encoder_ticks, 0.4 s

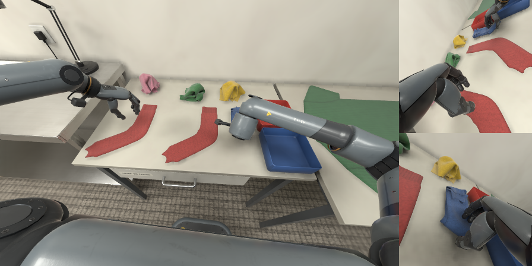R joints 54 57 -59 116 -154 93 -87, 545 -147 823, 18 -9 -98, 87 -45 20, 45, tips 17 16 124, 26 77 125, 6 78 125, -15 76 121. L joints 45 112 -49 125 120 -41 -24, 490 331 933, 0 0 -100, -71 70 0, 36, tips 17 -20 124, 26 -73 125, 6 -73 125, -15 -74 121. Torso joints 565. Base. Head 6 52. Camera 124 8 1313, 61 6 -79, 10 -99 0
2663,2696,1372,3370,297,3111,1054,45,17,16,124,26,77,125,6,78,125,-15,76,121,2555,3326,1495,3465,3418,1580,1773,36,17,-20,124,26,-73,125,6,-73,125,-15,-74,121,565,0,0,2048,2116,2640

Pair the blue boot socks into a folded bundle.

2662,2694,1368,3368,289,3111,1057,0,20,53,113,25,54,120,6,64,122,-14,68,121,2555,3327,1495,3466,3418,1579,1773,36,17,-20,124,26,-73,125,6,-74,125,-15,-74,121,565,0,0,2048,2115,2639
